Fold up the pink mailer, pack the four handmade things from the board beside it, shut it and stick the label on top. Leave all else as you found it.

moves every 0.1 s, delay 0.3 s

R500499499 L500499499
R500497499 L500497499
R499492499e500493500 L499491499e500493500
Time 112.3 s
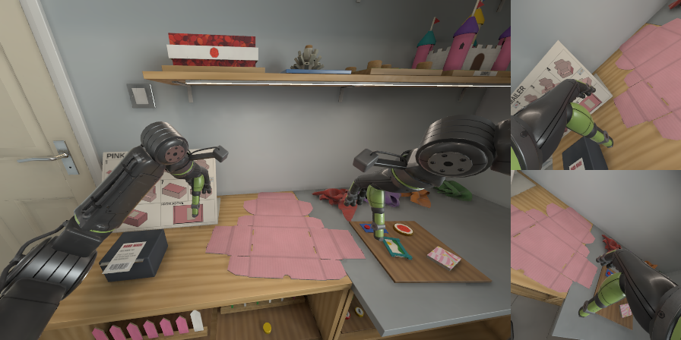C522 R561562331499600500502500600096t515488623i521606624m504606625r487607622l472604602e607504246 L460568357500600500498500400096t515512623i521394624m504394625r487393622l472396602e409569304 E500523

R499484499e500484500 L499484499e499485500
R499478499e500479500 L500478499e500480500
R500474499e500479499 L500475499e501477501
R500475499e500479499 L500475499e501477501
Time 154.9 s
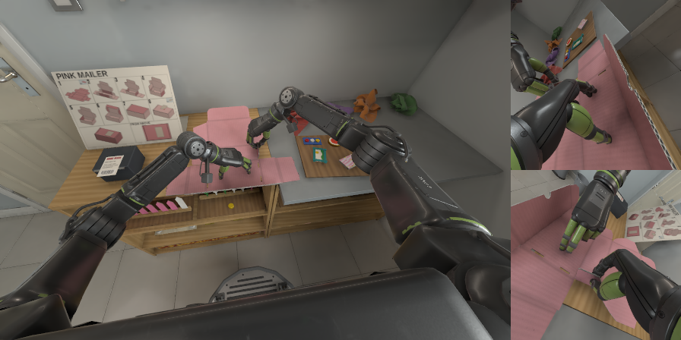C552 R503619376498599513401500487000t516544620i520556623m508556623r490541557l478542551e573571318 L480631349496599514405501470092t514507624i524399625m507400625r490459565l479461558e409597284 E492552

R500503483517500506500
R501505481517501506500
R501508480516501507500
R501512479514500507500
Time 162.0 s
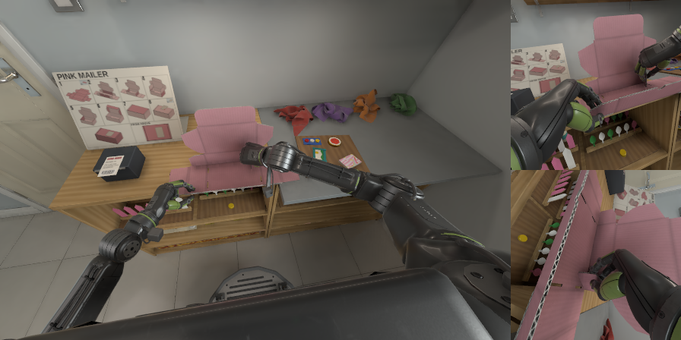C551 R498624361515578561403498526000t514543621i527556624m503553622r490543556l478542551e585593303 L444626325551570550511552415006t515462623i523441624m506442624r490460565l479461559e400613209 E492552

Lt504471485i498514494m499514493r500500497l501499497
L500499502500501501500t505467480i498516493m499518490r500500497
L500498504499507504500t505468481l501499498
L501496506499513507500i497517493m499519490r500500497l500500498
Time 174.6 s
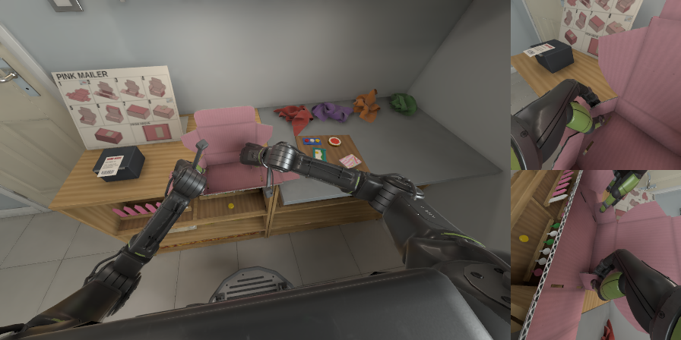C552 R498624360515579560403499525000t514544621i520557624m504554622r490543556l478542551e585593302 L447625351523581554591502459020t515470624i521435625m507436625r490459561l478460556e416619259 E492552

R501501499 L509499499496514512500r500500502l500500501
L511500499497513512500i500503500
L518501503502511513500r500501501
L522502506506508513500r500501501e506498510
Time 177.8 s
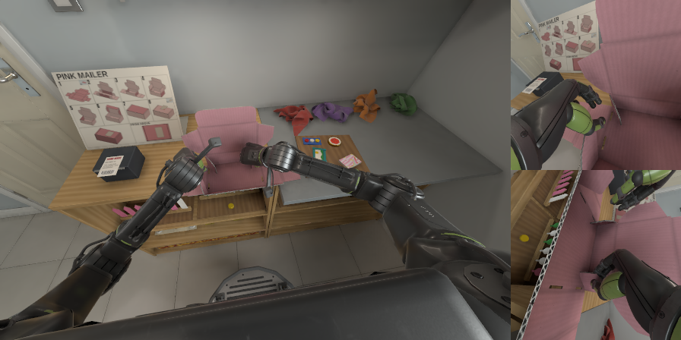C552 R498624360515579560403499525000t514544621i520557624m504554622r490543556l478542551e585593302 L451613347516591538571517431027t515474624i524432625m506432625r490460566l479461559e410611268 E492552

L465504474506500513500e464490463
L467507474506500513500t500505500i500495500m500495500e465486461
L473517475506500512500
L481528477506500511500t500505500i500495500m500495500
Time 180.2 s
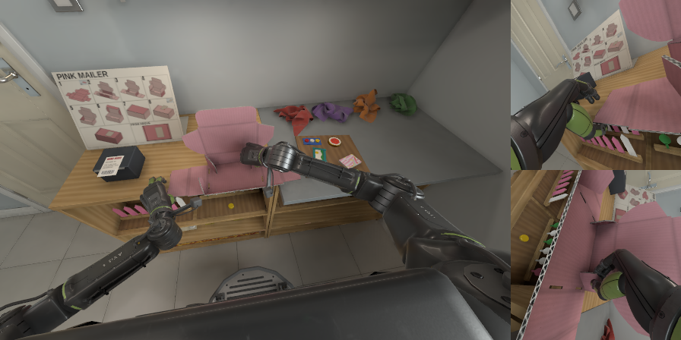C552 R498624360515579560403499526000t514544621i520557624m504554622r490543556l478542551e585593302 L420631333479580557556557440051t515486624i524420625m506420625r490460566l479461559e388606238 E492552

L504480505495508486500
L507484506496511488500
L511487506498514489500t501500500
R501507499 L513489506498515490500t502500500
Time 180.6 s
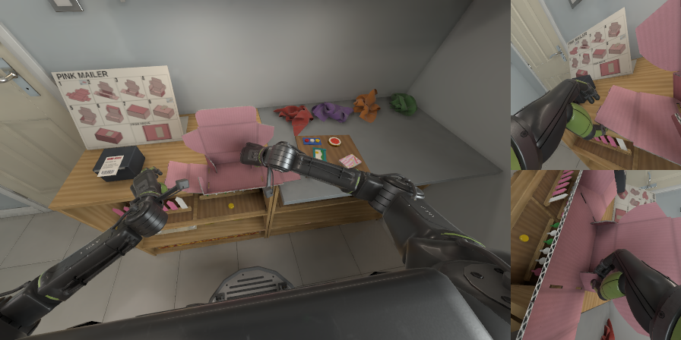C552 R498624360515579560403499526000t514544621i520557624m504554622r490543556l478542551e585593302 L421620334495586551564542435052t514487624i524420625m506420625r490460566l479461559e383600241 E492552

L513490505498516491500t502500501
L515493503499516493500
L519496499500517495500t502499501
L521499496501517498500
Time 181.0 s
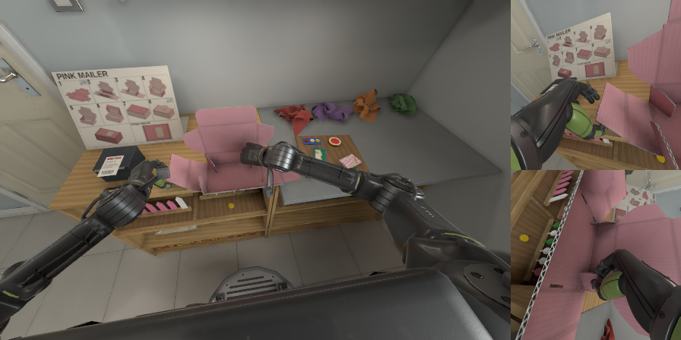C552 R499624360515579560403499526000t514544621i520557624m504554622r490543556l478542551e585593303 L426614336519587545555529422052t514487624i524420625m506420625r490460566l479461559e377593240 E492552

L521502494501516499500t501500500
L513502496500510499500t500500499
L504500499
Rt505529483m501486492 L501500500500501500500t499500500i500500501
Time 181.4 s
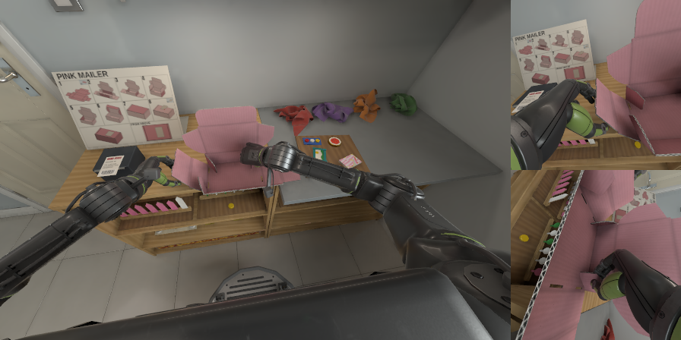C552 R499624360515579560403499526000t514544621i520557624m504554622r490543556l478542551e586593302 L434612335536585538536525410052t516486625i524419625m506420625r490460566l479461559e374587239 E492552

hold
hold
Rm500484490 Li500501500
hold
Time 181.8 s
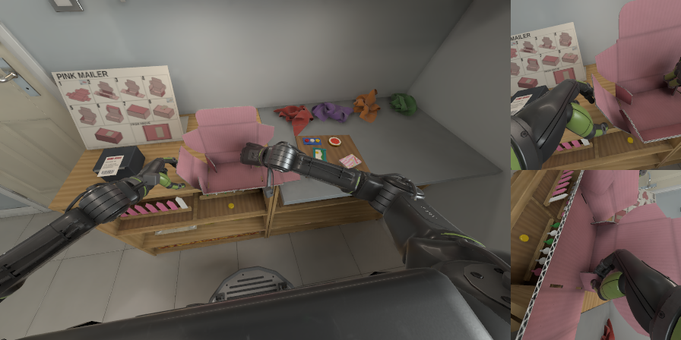C552 R499624360515579560403499526000t514544621i520557624m505554622r490543556l478542551e586593302 L437613334540585535527525407052t515486624i524419626m506420625r490460566l479461559e373586238 E492552

L502500501
Rm501486492 L502500502
hold
hold
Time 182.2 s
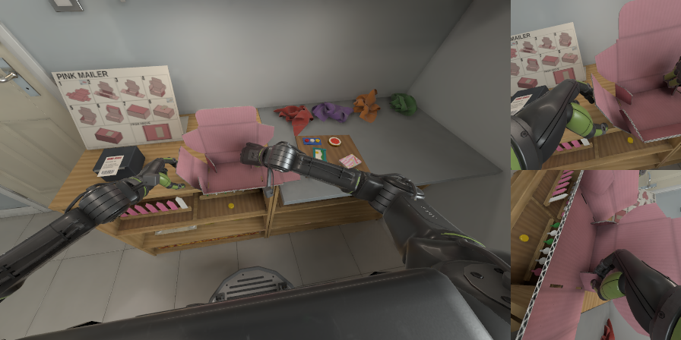C552 R499624360515579560403499526000t513544621i520557624m504554622r490543556l478542551e586593302 L437613334540585535527525407052t515486625i523419626m506420625r490460566l479461559e373586238 E492552

Rm499483490
Li501500499
R500504499
R500499499
R500497499 L504499500499502501500e499496504
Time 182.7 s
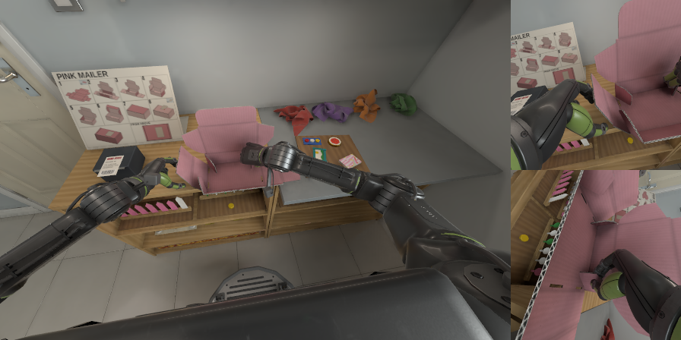C552 R499624360515579560403499526000t514544621i520557624m506554622r490543556l478542551e586593302 L438613334540585535528525407052t515486625i523420626m506420625r490460566l479461559e373586238 E492552

L508496500498504502500
L510494499498506502500
R500499498 L512494498497506502500i500499501
L512494498497506502500
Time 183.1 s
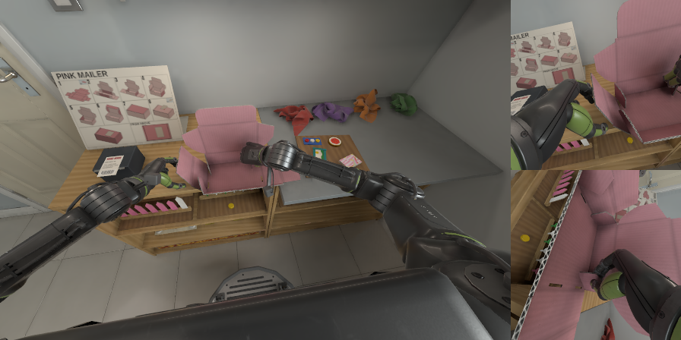C552 R499624360516579559403500526000t514544621i520557624m506554623r490543556l478542551e586593302 L438613334540585533526524407051t515486625i524420625m506420625r490460566l479461559e373585239 E492552

L513494499497507502500
L510496500498505502500
L505497500
L502498499500501500500
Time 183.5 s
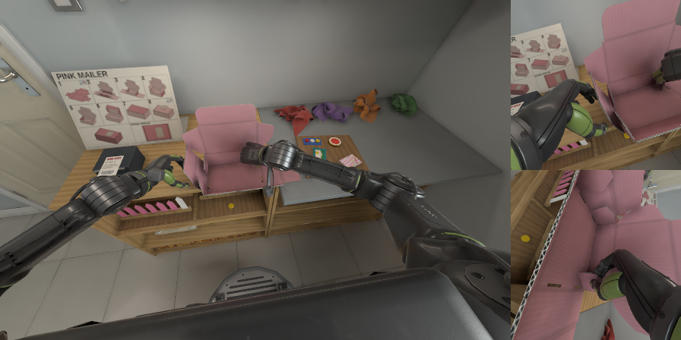C552 R499624360516579559403500526000t514544621i520557624m506554623r490543556l478542551e585593302 L443611334540588527518521404052t515486625i524419626m506420625r490460566l479461559e374585243 E492552

hold
hold
L503502495507499501500t500504500i500497500m500497501
L505505491514498501500t500506499i500493499m500494500
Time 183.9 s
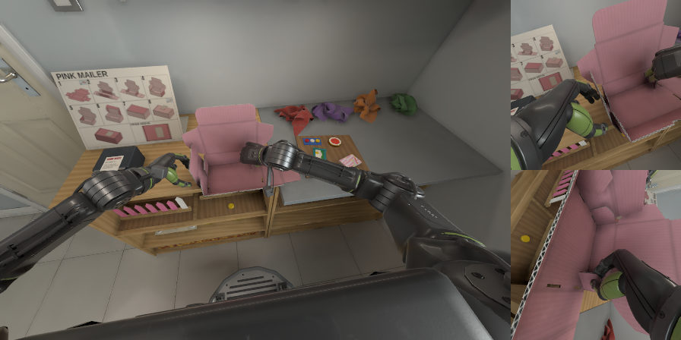C552 R499624360515579559403500525000t514544621i520557624m506554623r490543556l478542551e585593302 L445610334540589523513520403052t515486625i524420626m506420625r490460566l479461559e374585245 E492552

L506506488516498500500t500506499i500492499m500494500
L506506488517498500500t500505500i501492500m500495500
R501503500 L507506488517498500500t500505500i501492500m500495500
R501506500 L508507488516498500500t500505500i501494500m500496500
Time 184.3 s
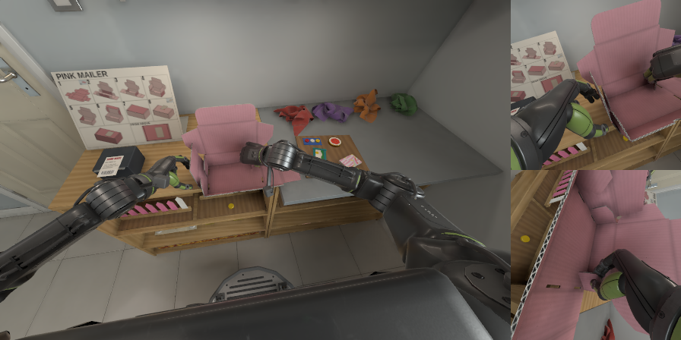C552 R499624360515579559403500525000t514544621i520557624m506554623r490543556l478542551e585593302 L446611332539586532514529405058t515489625i523417625m507417626r490460566l479461559e374587241 E492552

R501509500 L508507489516498501500t500505500i501493499m500495500e518525470
R501510501 L507507490516497501500
R502510501 L508506493511492502500i501498500
L510504498506487503500
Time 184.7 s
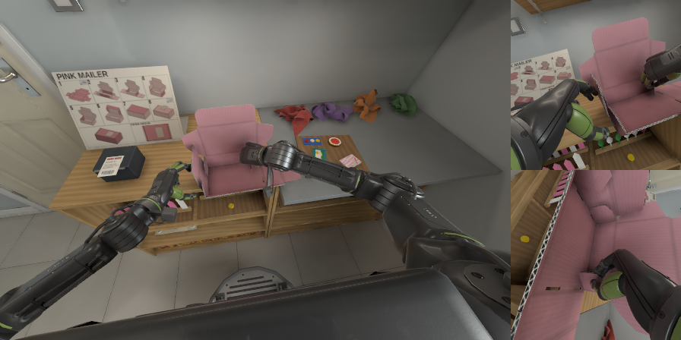C552 R498624360515579559403499525000t514544621i520557624m506554623r490543556l478542551e585593303 L448614328538575554517552416073t515496624i524406625m507410625r490460566l479461559e379596228 E492552

L511502501504485502500i500503501
L511502502503484502500i500504501
L511502502502484503500i500505501
L511502501502485502500i501505501e543523500
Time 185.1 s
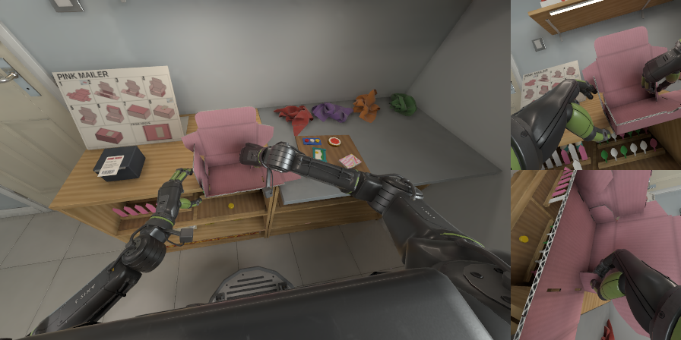C551 R498624360515579560403499525000t514544621i520557624m506553622r490543556l478542551e585594303 L451616326529565570524565428080t515500624i524401625m507407625r490460566l479461559e392609219 E492552

L508501501501490501500i501505501
L504500502i501505501
L501500503500500501500t501500500i501505500
Li501505500
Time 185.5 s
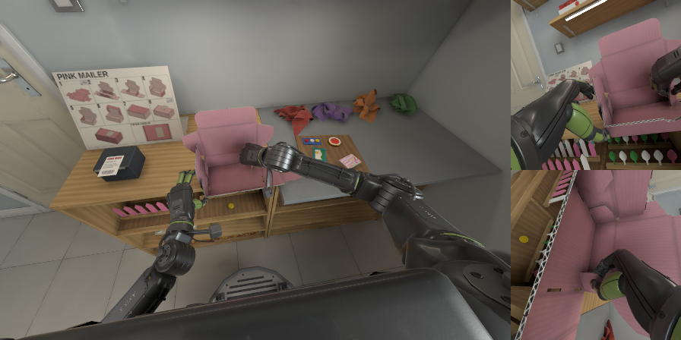C551 R498624360515579560403499525000t514544621i520557624m506553622r490543556l478542551e585594303 L454616326510563577539569439080t514500624i523404625m507407625r490460566l479461559e411621216 E492552

hold
L501500502499500500500t501499501
L500498508495501499500
L499496514490502498500
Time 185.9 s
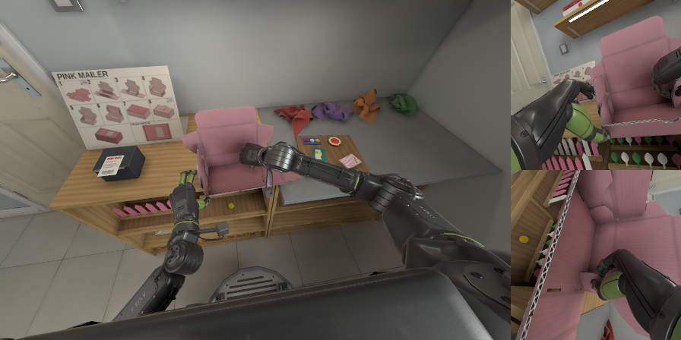C551 R498624360515579560403499525000t514544621i520557624m506553622r490543556l478542551e585593303 L455616326507562578540570441079t515500624i524406625m507407625r490460566l479461559e414623217 E492552

L499494517488502498500t502498500
L499494518488502498500
L498494518488502498500t502497500i501500500
R502509501 L499495516489502498500i501499500
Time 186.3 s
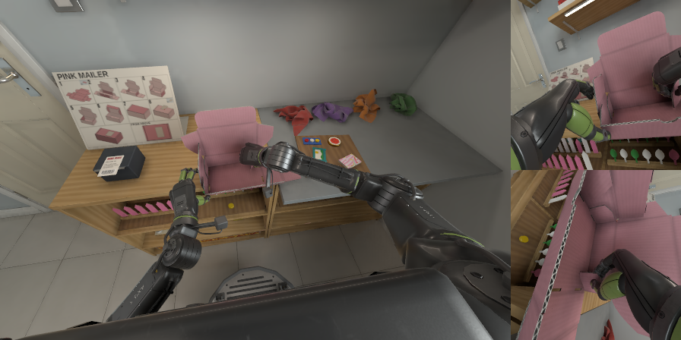C551 R498624360515578560403499525000t514544621i520557624m506554622r490543556l478542551e585594303 L455616329509568573541565435078t515501625i524409625m507407625r490460566l479461559e414623222 E492552

L500497510493501499500t501497500i501498500
hold
Li501498500
hold
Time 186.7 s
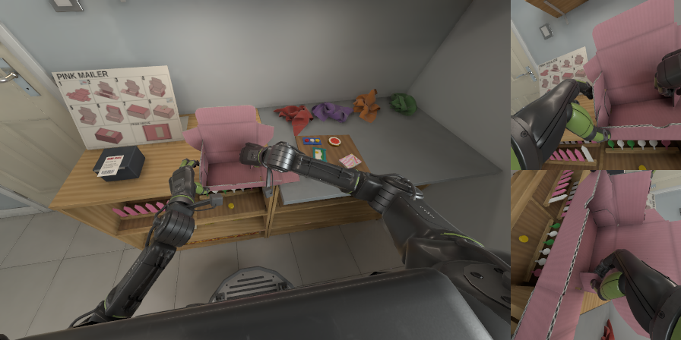C551 R498624360515579560403499525000t514544621i520557624m506553622r490543556l478542551e585593303 L454614335513579560541551424077t515500624i524409625m507407625r490460566l479461559e413623235 E492552

hold
R502511500
R502514501 L501499502500502501500
Rt507532480m499486492 L501499504501507503500
L501499507501513505500
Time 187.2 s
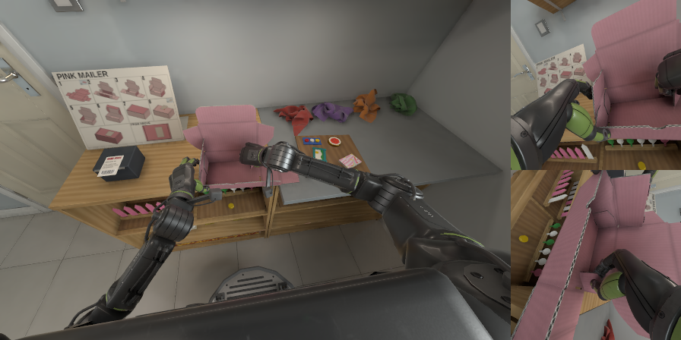C551 R498624361515578560403499525000t514544621i520557624m506553622r490543556l478542551e585593303 L454614335513580558541549423077t515499624i523407625m507407625r490460566l479461559e413623236 E492552

L503500510499515507500t500499501
L507502511498513508500i502499501e478485517
R502514500 L512503513495511510500i503500501e488488526
L514504514491509511500t499498500
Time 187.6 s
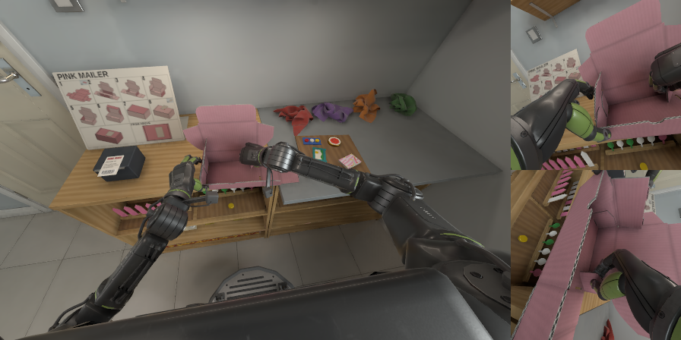C551 R498624361514578561403498525000t514544621i520557624m506554622r490543556l478542551e585594303 L455614337516581557525552419079t516500624i523406625m507407625r490460566l479461559e405619239 E492552

L515506514488507511500t500496500i501502500m500502500
L514506512487505510500t501487501i500506501m500506500r500499498l500499498
L509504508491503506500t502479501i499510501m500510499r500500497l501500497
L504503504t502482501m500508500r500500497l501499497
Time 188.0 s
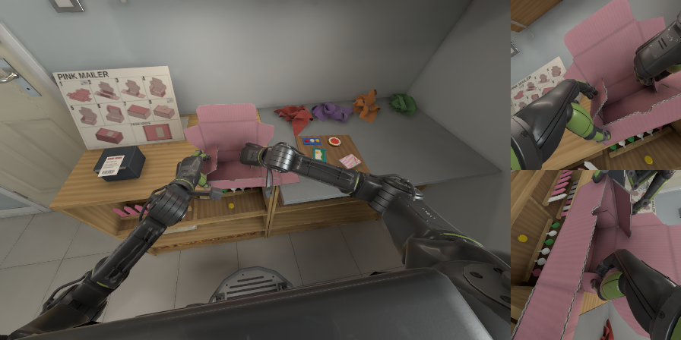C551 R498624361515578561403498525000t514544621i520557624m506554622r490543556l478542551e585594303 L459615341511587548509547412080t514501624i524405626m507407625r490460566l479461559e403616248 E492552

Lt502491500i500503500m500505500r500500497l501499497
Lt502497500i500498499m500501500r500500497
L500503504498500500500t502498500r500500497l500500498
L500504505493502503500t502500500i500497499m500500501r500499498l500499498
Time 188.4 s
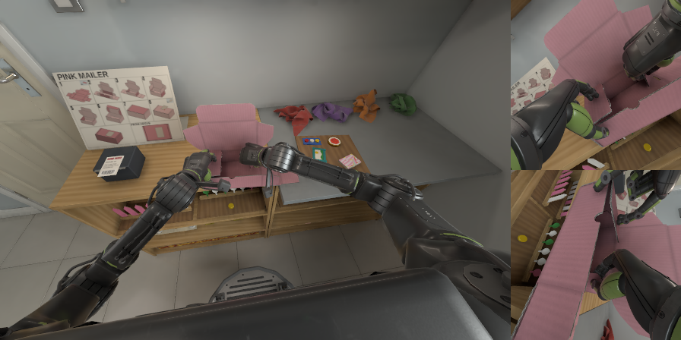C551 R498624361514578561403498525000t514544621i520557624m506554622r490543556l478542551e585594303 L462616342506592539502539408068t513494625i523413627m506411625r490460562l479460556e405615257 E492552

L501506506488504506500t502500500i500497500m500499501l500499499
L501507507486505506500t501501500r500499500l500500501
L500507506486504506500t501499500i500501500m500501500r500500502l500501502
L498507505486500507500i500501500m500501500l500501502
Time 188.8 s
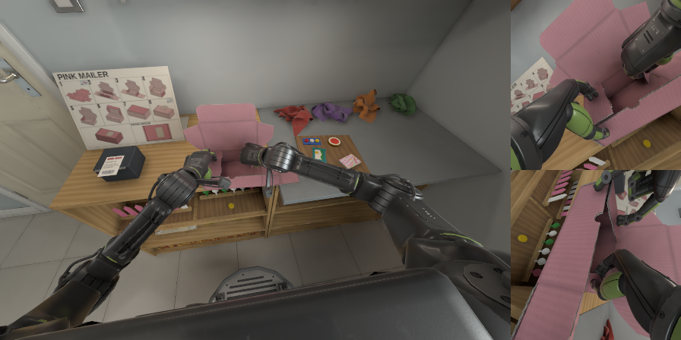C551 R498624361514578561403498525000t514544621i520557624m506554622r490543556l478542551e585594303 L462616343504594534499534406071t514496625i523410626m506412625r490459559l479459553e405614260 E492552

L497507504486497508500t500498500r500501503l500501502
L495507504487495508500
L493507504487494508500t499499500m500500501l501500502
L488506503488495505500r500500501
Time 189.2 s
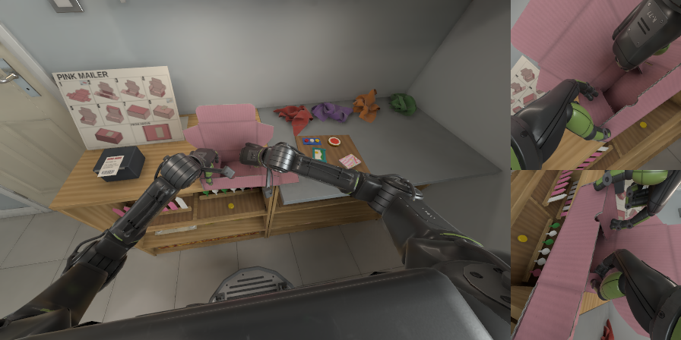C551 R498624361514578561403498525000t514544621i520557624m506554622r490543556l478542551e585594303 L461618344495599515494515401073t516498625i523409626m506411625r490459561l478460555e408610269 E492552

L485504501490496501500r500500501
L488502501494497500500
L493502501r500500501l500500501
hold
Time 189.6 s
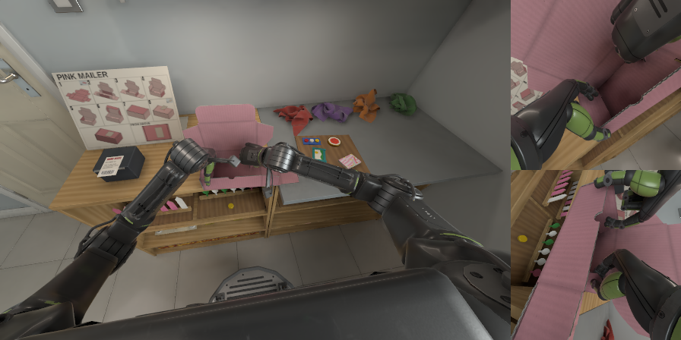C551 R497624361514578561403498525000t514544621i520557624m506554622r490543556l478542551e584594303 L458620344486599498500498400073t516498625i523409626m507411625r490460563l479461557e412607277 E492552

hold
L496502496499499500500t499499500i500499500m498500500
L497500492499501499500t499502500i500497500m498497500r500500501
L499499490499502498500t500505500i500495500m498496500l500500501
L500498491499502498500t500505500i500495500m498497500r500500501
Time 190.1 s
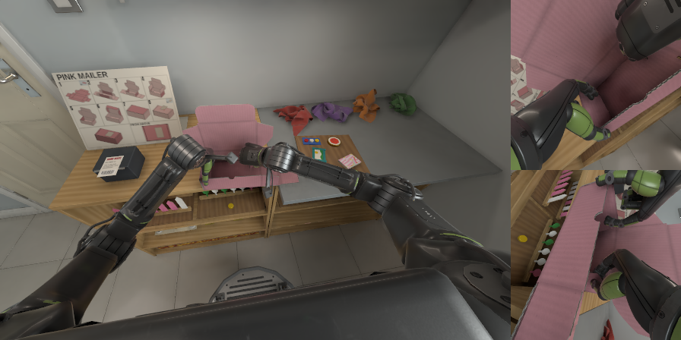C551 R497624361514578561403498525000t514544621i520557624m506554622r490543556l478542551e584594303 L457620344486599495500495400074t516498625i523409626m509410625r490460564l479461558e412606277 E492552

L499499494500507499500m497498501
L496501498501514500500
L493501500501516501500
L493501500502516501500m498501500
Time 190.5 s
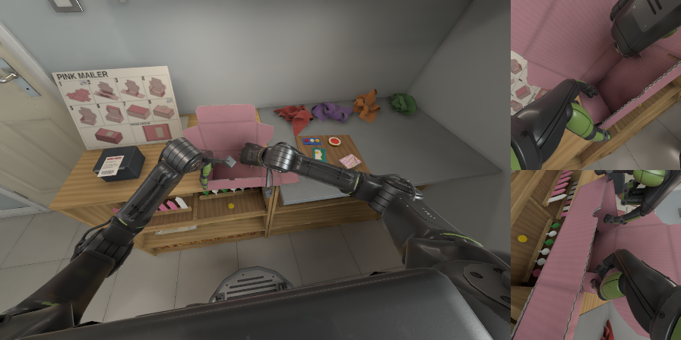C551 R498624361514578561403498525000t514544621i520557624m506554622r490543556l478542551e585594303 L458619339489599495495495400085t515502625i523403626m508402625r490460565l479461559e410607274 E492552

L493501501502517501500
L492501501501517501500
L492501502501517501500
L493501502502517501500
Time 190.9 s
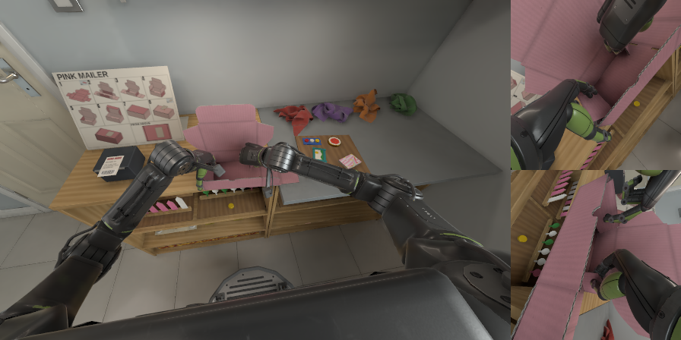C551 R498624361514578561403498525000t514544621i520557624m506554622r490543556l478542551e585594303 L456620339487599500474497403085t515503625i523403626m506403626r490460566l479461559e404606272 E492552

L493501502502517501500m500500499
L493501502502516501500
L493501503502516501500m501501500
L494501504501517500500
